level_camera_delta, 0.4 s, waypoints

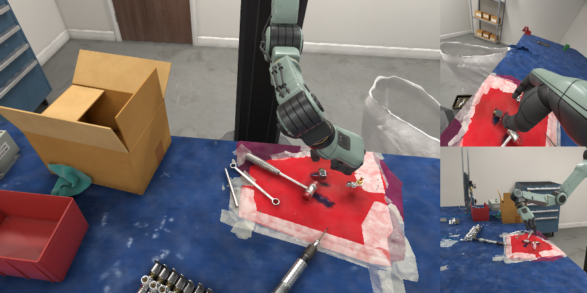R 287 568 493, 5 94 33, 98 1 -19, 31, tips 19 20 149, 20 89 150, 8 53 90, -13 48 80. Camera 681, 0 73 69, 100 0 0

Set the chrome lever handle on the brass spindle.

R501507505502492498491t500508500i501492500m500500499r500500499
